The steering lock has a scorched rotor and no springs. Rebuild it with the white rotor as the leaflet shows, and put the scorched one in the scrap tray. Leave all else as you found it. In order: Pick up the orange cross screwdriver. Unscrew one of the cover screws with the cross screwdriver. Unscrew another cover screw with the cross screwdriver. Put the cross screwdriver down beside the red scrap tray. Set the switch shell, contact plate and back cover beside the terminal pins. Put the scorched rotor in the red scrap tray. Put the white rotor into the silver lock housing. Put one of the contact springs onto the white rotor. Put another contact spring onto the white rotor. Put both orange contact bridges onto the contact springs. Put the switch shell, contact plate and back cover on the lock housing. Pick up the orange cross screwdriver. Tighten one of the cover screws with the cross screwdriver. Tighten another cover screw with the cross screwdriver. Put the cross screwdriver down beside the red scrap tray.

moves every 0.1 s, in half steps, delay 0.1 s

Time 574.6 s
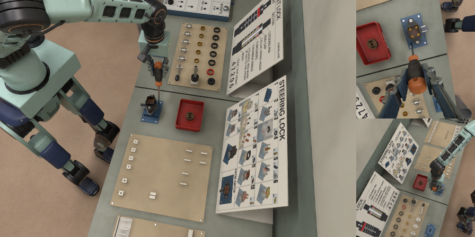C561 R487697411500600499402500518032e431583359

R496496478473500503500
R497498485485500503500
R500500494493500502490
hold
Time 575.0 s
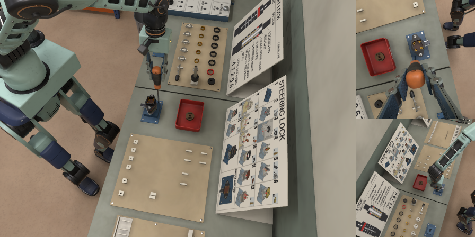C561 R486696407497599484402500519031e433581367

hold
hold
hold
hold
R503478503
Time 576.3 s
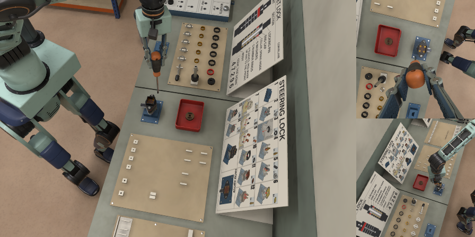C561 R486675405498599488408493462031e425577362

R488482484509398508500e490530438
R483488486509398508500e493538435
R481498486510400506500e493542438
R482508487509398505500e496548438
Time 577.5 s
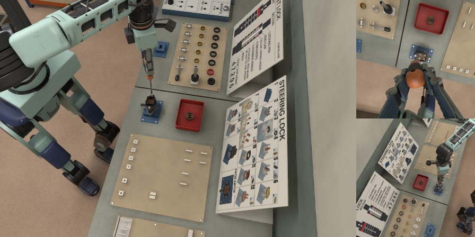C561 R480674400500600500532500405031e422595335

R500514500
R500514500
R500512500
R500508500
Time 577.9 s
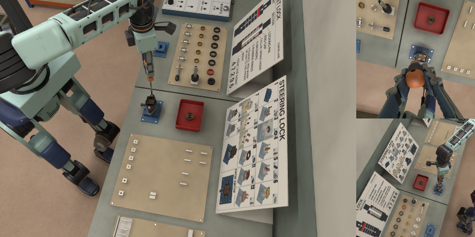C561 R480677400500600500532500405031e422596335

hold
hold
hold
R498506499500546500500
R497506497500592500500
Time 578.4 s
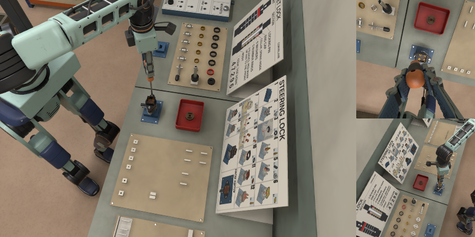C561 R480677400500600500532500405031e422596335

R497504497499610502500e479454530
R497504497499612502500
R498504499499610502500
R497504497499612502500
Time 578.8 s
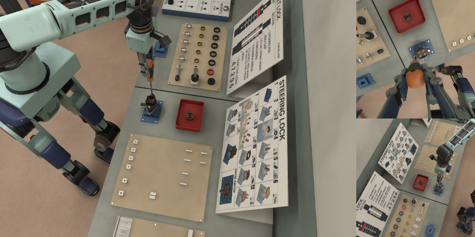C561 R479677400500600501458501409031e418586341

R498504499499612502500e482454545
R497504500499612502500
R497506500499612502500
R497506500499612502500
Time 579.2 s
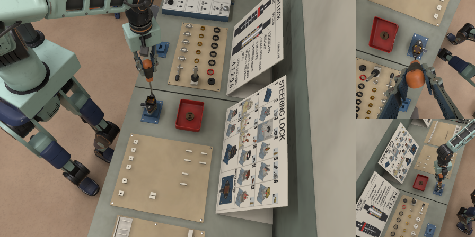C561 R479677400500600501405500470031e413576350

R498506499499612502500e487468552
R498506499499612502500
R499506502499612502500
R499506502499612502500
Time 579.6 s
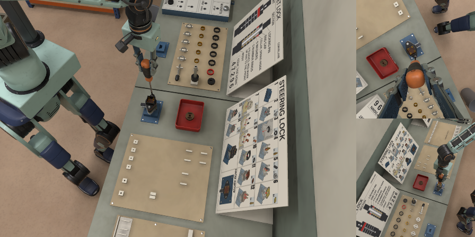C561 R479677400500600501414500550031e410568362

R500506500497610503500e497482543
R500506500499612502500
R500506500499612502500
R500506500499612502500
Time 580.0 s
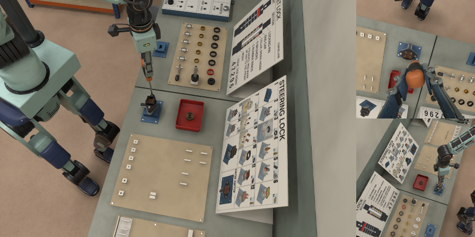C561 R479677400500600501480499598031e408564372

R501506498499612502500e499494526
R501506498499612502500
R501506498499612502500
R501506498499614502500
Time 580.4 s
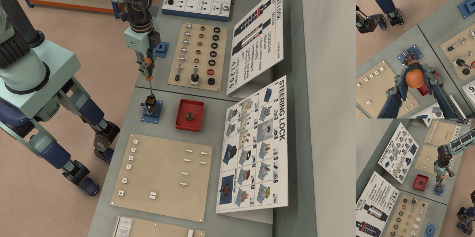C561 R479677400500600501559499581031e407562379

R500506497499610502500
R500506497499612502500
R500506497499612502500e502500513
R500506497499604502500
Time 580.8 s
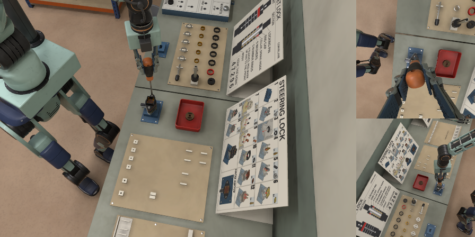C561 R480677400500600501599500511031e407561384

R498500499499566502500
R499494502499524502500
R500492500
R500494500500492500500
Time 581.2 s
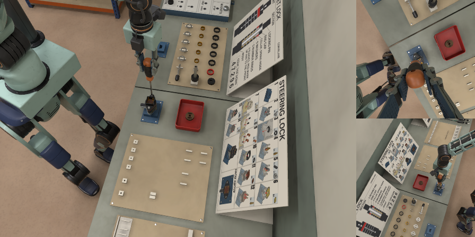C561 R480677400500600500592500462031e406561385

R500498500500452500500
R499500502500410500500
R499500502500388500500
R499500502500386500500e501502477
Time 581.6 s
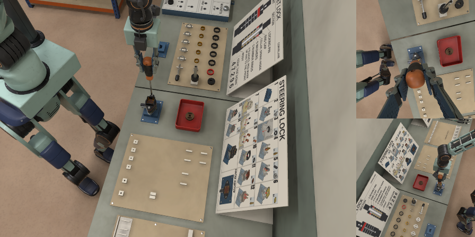C561 R480676400500600500600500496031e406561385

R497500500500386500500
R498500499502386501500
R499500502502384501500
R500500500501386498500
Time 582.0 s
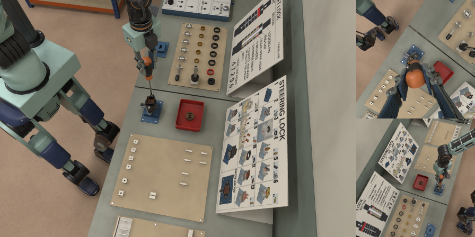C561 R479676400500600500568500574031e407562380

R498498499501384498500e499506470
R498498499500386500500
R498500499500384500500
R498500499500384500500e506514460
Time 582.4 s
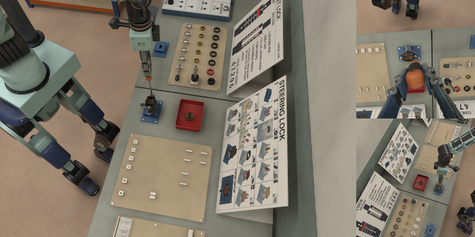C561 R479676400500600500488500599031e407563374

R498500499500388500500
R500500497500386500500
R501500498500386500500e512526447
R501500498500388500500
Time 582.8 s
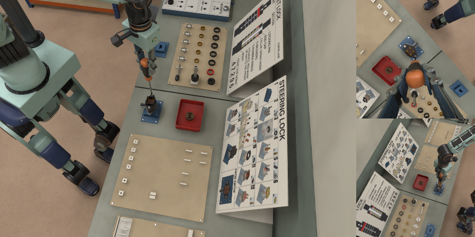C561 R479676400500600500416500554031e408566365

R501500498500386500500
R501500498500386500500
R500500500500386500500e520544440
R501500498500384500500
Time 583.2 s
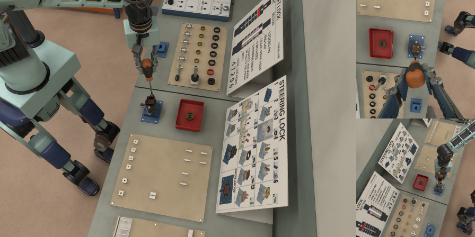C561 R479676399500600500404500472031e412574354

R503500500502388501500
R502500501502396501500
R500500500501434498500
R500500500500476500500
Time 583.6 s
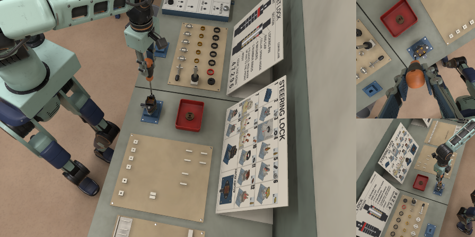C561 R479676399499600500458500409031e417584342

R500500500500496500500
hold
hold
R499506502
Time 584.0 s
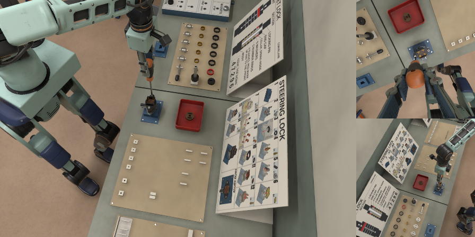C561 R479676399500600500468500405031e417585341

R502512501
R502510501
hold
hold
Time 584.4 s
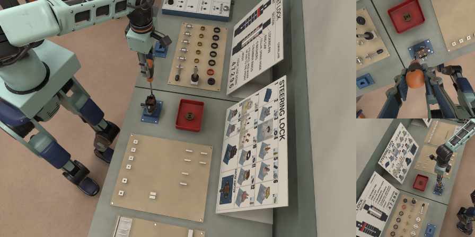C561 R480677399500600500468500405031e418586341

hold
hold
hold
R498504499500548500500
R498504499500596500500
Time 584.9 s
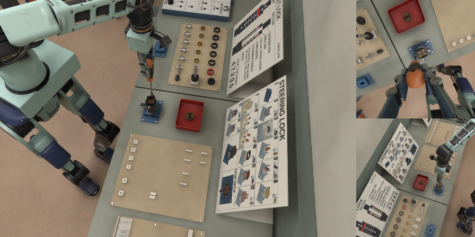C561 R480677400500600500468500405031e418586341

R498504499499614502500e480454544
R497504500499616502500
R497504500499616502500
R497504500497618500500e484458558
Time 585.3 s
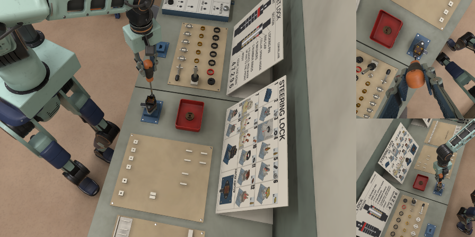C561 R479677399500600501411500455031e414576350

R499504502497618500500
R500506500499614502500
R500506500499616502500
R500506500499616502500
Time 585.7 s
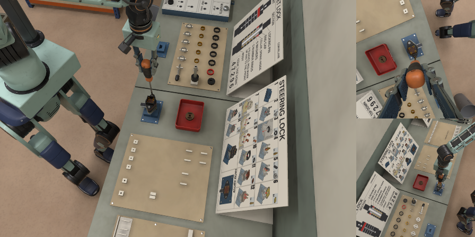C561 R479677400500600501408500540031e410568362

R500506500497618500500e492482546
R500506500497616500500
R500506500499616502500
R501506498499614502500
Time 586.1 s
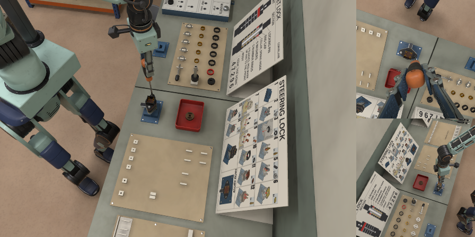C561 R479677400500600501472499596031e408564372

R501506498497616500500
R501506498497616500500
R501506498497616500500e499496520
R501506498500616500500
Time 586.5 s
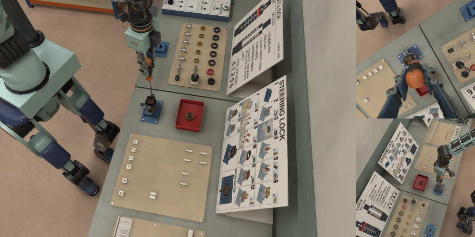C561 R479677401500600500555500584031e407562380

R501506496500618500500
R503506497499616502500
R501506498497616500500
R500504497497610500500
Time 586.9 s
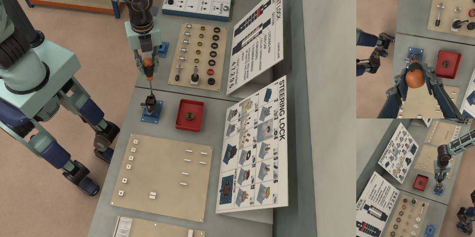C561 R480677400500600501599500513031e407561384

R500498497498568499500
R500492497500524500500
hold
R500496500500492500500
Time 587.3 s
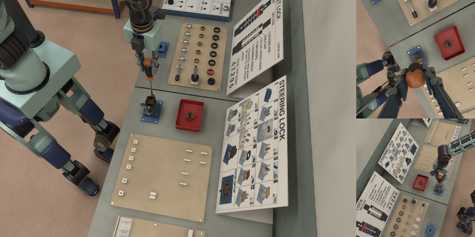C561 R480677400500600500592500461031e406561386

R500500500500452500500
R499500502500410500500e502502483
R499500502500390500500
R499500502500386500500
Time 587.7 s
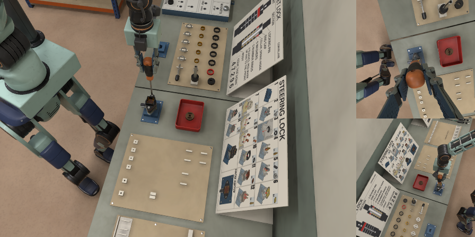C561 R480676400500600500600500495031e406561385

R499498502500386500500
R499498502500384500500
R497500500500384500500e501504474
R497500500500386500500
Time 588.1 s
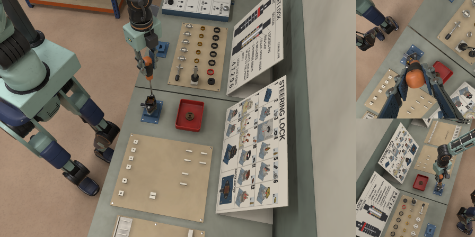C561 R480676400500600500568500574031e406561381

R498500499500384500500
R498500499502386501500
R498500499502386501500e505510464
R500500497500386500500
